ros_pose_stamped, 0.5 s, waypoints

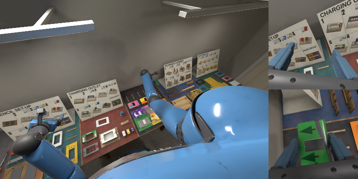R 639 -509 144, 0 -60 -80, -100 0 0, 69. L 504 321 345, 83 8 -55, -25 -82 -51, 86. Base. Camera 101 -32 853, 58 -26 -77, -41 -91 0
right_pose: {position: {x: 0.6395, y: -0.5094, z: 0.1443}, orientation: {x: 0.672, y: -0.670, z: 0.223, w: 0.221}}
right_gripper: {position: 0.0693}
left_pose: {position: {x: 0.5035, y: 0.3214, z: 0.3446}, orientation: {x: -0.846, y: 0.241, z: -0.442, w: 0.174}}
left_gripper: {position: 0.0861}
base: {forward: 0.0000, left: 0.0000, turn_left: 0.000}

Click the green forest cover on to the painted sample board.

right_pose: {position: {x: 0.4917, y: -0.3777, z: 0.1012}, orientation: {x: 0.670, y: -0.673, z: 0.224, w: 0.221}}
right_gripper: {position: 0.0563}
left_pose: {position: {x: 0.5031, y: 0.3208, z: 0.3454}, orientation: {x: -0.846, y: 0.241, z: -0.442, w: 0.174}}
base: {forward: -0.0001, left: -0.0001, turn_left: 0.000}
